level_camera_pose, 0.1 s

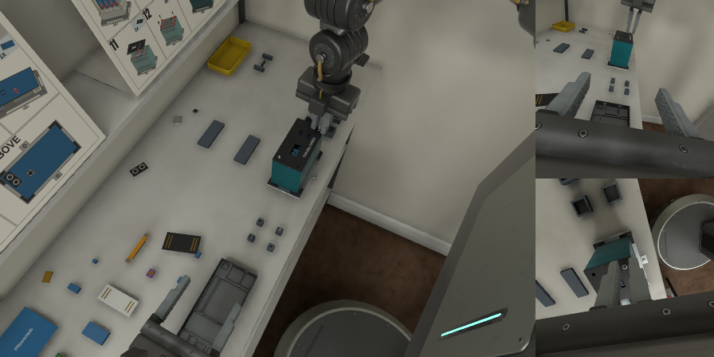R 125 617 500, 0 100 1, 83 0 -55, 12. L -79 602 137, 45 14 88, 89 0 -46, 84. Base. Camera 1585, 2 86 51, 100 -2 0
R531654375500600501583500445012 L480650284545514588589500454084 B500500500

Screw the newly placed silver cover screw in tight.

R531654375500600501595500470012
